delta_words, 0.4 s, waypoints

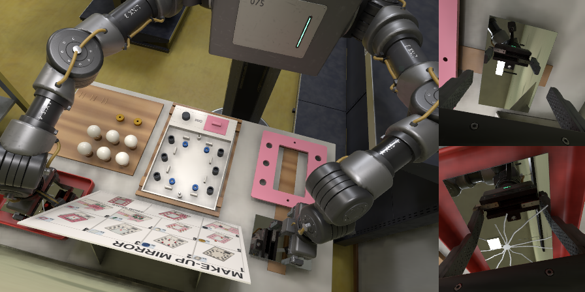R -408 746 211, -22 98 5, -24 0 -97, 110. L 249 684 111, 0 100 0, -24 0 -97, 110. Base. Camera 767, 9 88 47, 100 -10 0

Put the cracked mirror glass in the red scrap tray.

R left 1 tipright 1 L up 1 B500500500
